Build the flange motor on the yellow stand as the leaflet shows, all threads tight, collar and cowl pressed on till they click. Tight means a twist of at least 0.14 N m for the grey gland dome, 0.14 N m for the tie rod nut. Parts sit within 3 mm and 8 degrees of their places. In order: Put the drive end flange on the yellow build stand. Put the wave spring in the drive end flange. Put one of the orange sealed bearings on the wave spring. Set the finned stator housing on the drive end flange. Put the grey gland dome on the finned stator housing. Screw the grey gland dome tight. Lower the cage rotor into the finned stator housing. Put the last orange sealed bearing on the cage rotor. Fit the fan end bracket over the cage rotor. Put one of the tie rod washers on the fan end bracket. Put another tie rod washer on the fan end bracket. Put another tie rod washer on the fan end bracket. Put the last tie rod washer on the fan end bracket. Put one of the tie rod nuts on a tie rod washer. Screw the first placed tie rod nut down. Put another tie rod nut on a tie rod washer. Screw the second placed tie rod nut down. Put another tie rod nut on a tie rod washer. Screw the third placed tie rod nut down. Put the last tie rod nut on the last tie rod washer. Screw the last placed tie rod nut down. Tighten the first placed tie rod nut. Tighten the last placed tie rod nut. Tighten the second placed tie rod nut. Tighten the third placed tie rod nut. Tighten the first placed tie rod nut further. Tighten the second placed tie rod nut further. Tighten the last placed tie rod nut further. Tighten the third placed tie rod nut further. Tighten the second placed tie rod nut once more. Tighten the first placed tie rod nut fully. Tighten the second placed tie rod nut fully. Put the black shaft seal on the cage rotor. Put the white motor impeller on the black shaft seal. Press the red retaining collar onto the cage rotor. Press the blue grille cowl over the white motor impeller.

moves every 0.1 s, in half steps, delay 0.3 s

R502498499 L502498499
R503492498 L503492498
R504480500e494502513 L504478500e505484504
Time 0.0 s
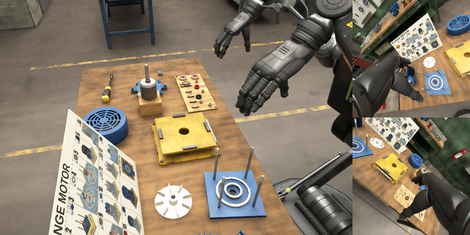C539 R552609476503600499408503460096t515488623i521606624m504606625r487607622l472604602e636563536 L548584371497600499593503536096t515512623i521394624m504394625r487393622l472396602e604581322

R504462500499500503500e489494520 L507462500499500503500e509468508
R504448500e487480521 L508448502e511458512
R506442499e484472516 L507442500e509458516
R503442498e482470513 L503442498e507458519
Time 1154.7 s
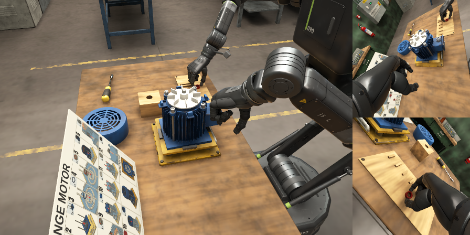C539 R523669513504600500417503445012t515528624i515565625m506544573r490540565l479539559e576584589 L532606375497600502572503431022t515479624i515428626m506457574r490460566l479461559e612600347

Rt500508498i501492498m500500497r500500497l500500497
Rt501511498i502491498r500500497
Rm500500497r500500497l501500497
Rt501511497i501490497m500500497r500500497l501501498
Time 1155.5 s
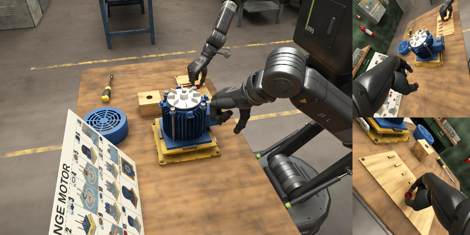C539 R523669513504600500417503445009t515529624i516563625m506544569r490540561l479540555e576584589 L532606375497600502572503431022t515479624i515428626m506457574r490460566l479461559e612600347

hold
R502494499m500500497r500501498l500501498
R498480492
R496462481e488484495
R491448464m500501499r500501499l500501499
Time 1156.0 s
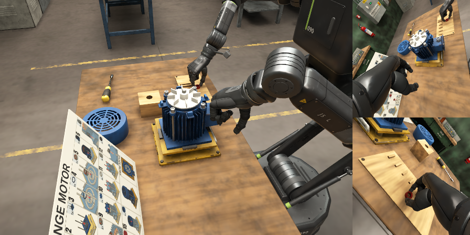C539 R523669513504600500417503445009t515529624i515563625m507544565r490541558l479540553e576584589 L532606375497600502572503431022t515479624i515428626m506457574r490460566l479461559e612600347

R489444449
R488444440
R490448439r499502499
R489450437
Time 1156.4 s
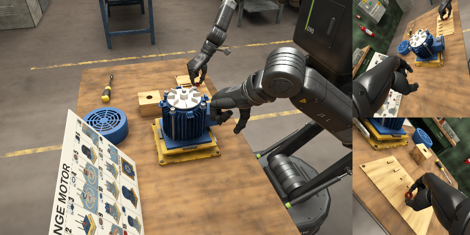C539 R522663510504600500417503445009t515529624i515563625m507544563r490541557l478541551e574581588 L532606375497600502572503431022t515479624i515428626m506457574r490460566l479461559e612600347

R485448430
R483438415e443484441
R482428404e438476428
R480420396e438468420
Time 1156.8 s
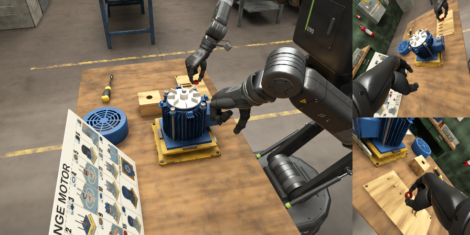C539 R520653497504600500417503445010t515529624i515563625m507545563r490543556l478542551e566580582 L532606375497600502572503431022t515479624i515428626m506457574r490460566l479461559e611600347

R479416392
R479414392
R478412390
R481418395
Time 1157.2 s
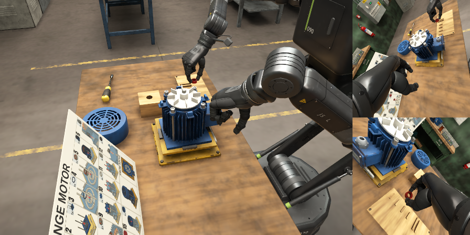C539 R515639478504600500417503445010t515529624i515563625m507545563r489543556l478542551e554576568 L532606375497600502572503431022t515479624i515428626m506457574r490460566l479461559e612600347

R484424401e471460401
R484438417e481462414
R484448433
R484460444
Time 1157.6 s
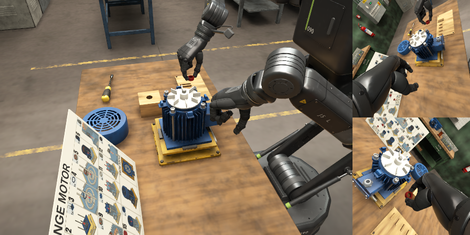C539 R511620453504600500417504445010t515529624i515563625m507545563r489543556l478542551e543567543 L532606374497600502572503431022t515479624i515428626m506457574r490460566l479461559e612600347

R483464447
R488476447
R490488446
R494510462
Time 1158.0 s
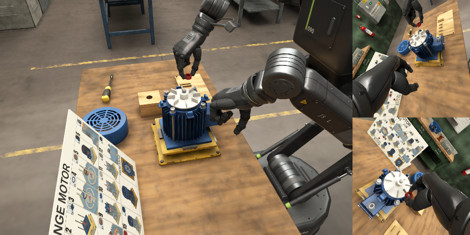C539 R507611439504600500417504445010t515529624i515563625m507545563r489543556l478542551e541562529 L532606374497600502572503431022t515479624i515428626m506457574r490460566l479461559e612600347

R497526483
R500524500 L502496503
hold
hold
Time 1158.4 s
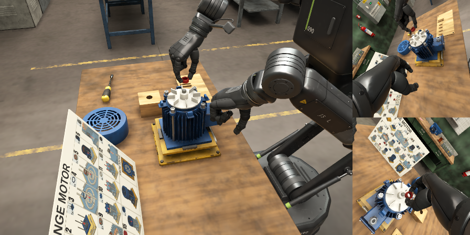C539 R505610429504600500417504445010t515529624i515563625m507545563r489543556l478542551e541563521 L532606374497600502572503431022t515479624i515428626m506457574r490460566l479461559e612600347

hold
hold
hold
hold
